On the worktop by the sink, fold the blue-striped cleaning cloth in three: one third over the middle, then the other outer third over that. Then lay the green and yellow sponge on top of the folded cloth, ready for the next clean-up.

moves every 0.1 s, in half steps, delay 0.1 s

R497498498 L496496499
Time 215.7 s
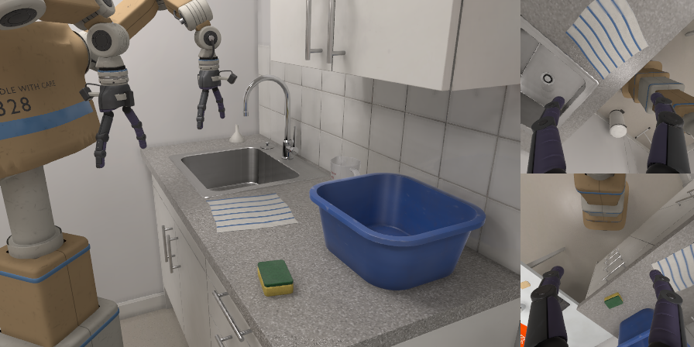C520 R426570479500600500535500594126t500426646i500574647e403491432 L465573572500600500464500407126t500575646i500426647e425480604

hold
L498496503501498498500
L499496512500494497500
L497494520500488497500
L495494529498484496500e482502517
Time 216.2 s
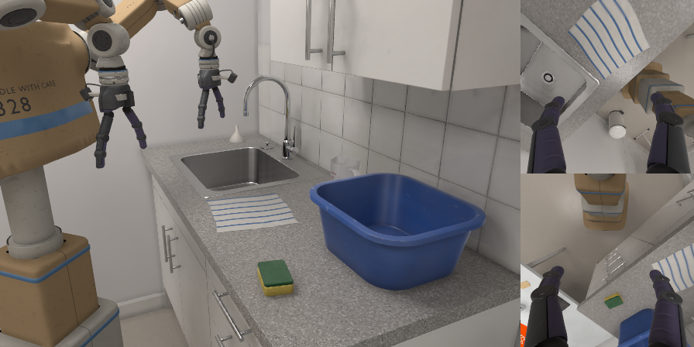C520 R426570479500600500535500594126t500426646i500574647e403491432 L465573574501600500467500405126t500575646i500426647e425480605

L495494536499482494500e477502520
L493496542499478494500e473508525
L491500546499474494500e470514530
L487504548496472495500e467520533
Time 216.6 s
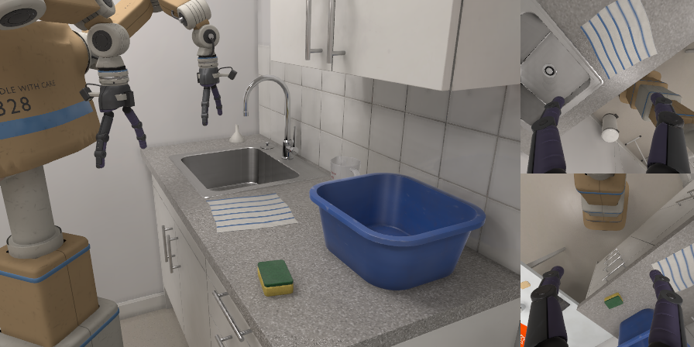C520 R426570479500600500535500594126t500426646i500574647e403491432 L464572582504600499482500402126t500575646i500426647e419481610

L485510546495470496500e468526536
L480516543492468497500e467534537
L475524536492468497500e464538538
L474530528491470498500e471546535
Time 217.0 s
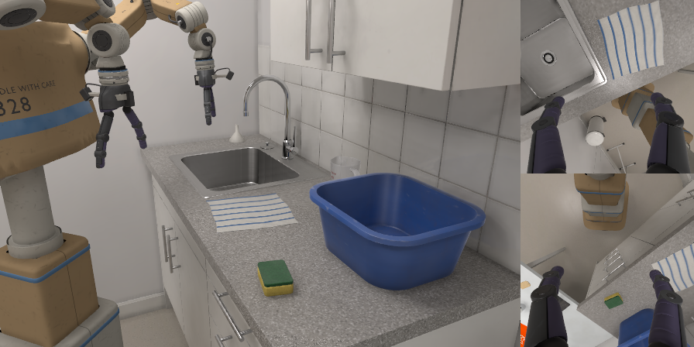C520 R426570479500600500535500594126t500426646i500574647e403491432 L461576592508600495504495400126t500575646i500426647e411487618

L472536517489472502500e479556531
L474542505488476503500e483560529
L475546493488478506500e492564524
L476550482488482506500e501570518
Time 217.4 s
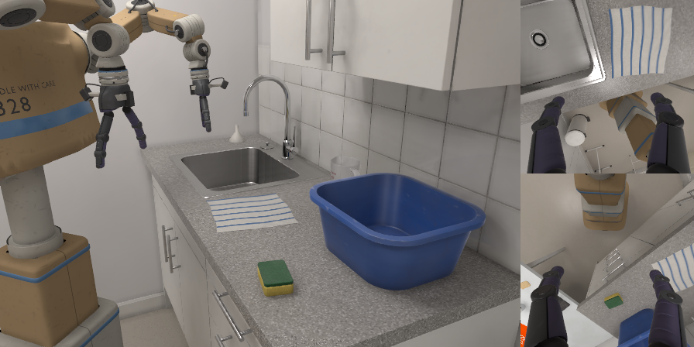C520 R426570479500600500535500594126t500426646i500574647e403491431 L456584595508599488523486404126t500575646i500426647e405497625

L480548470490486507500e510566513
L485544461491490506500e518566506
L488540456492494507500e523560503
L492534454496498505500e531548496
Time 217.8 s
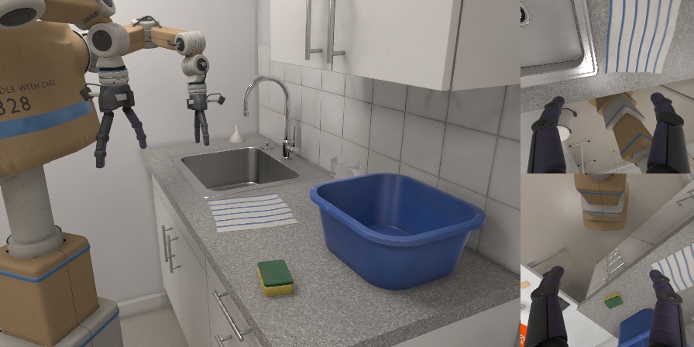C520 R426570479500600500535500594126t500426646i500574647e403491431 L453595588505598480533480408126t500575646i500426647e405511629

Re500500507 L495530454499500504500e534542491
L500522457500504503500e538532489
L503514462503506500500e541522483
L504510468506506499500
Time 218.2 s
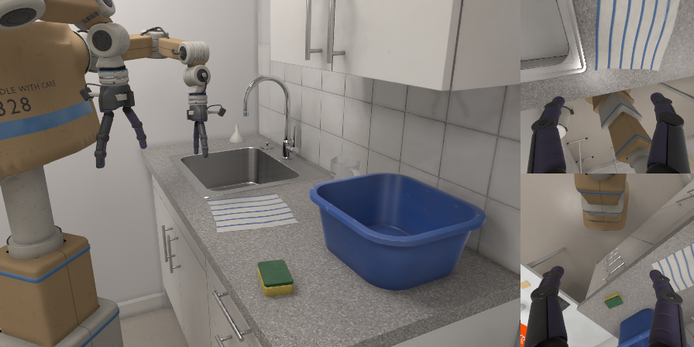C520 R426570479500600500535500594126t500426646i500574647e403491431 L453602579501598479533480408126t500575646i500426647e412520627

L508504476508506499500
L511500483512506497500e539506482
L513496490514506495500e536502482
Re500500503 L515492496514504495500e531482483
